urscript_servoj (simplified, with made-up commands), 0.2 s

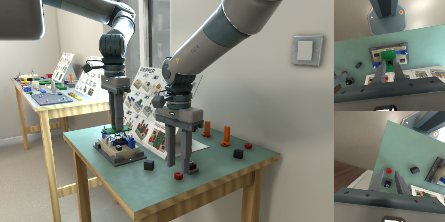R joints 76 52 -125 124 -128 59 -104, 392 -280 42, 0 1 -100, -18 98 1, 41. L joints 78 6 -119 124 -118 73 -55, 331 -20 100, 0 0 -100, 0 100 0, 25. Torso joints 913. Base. Camera -1 -801 367, 55 80 -25, 83 -56 0
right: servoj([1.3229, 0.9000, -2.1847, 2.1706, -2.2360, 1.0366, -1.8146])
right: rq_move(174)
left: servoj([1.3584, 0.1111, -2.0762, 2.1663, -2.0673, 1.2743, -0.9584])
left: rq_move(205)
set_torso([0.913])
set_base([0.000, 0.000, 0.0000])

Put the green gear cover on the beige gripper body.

right: servoj([1.3227, 0.9009, -2.1850, 2.1702, -2.2360, 1.0357, -1.8154])
left: servoj([1.3543, 0.1112, -2.0786, 2.1644, -2.0716, 1.2737, -0.9565])
left: rq_move(218)
set_base([0.000, 0.000, -0.0004])
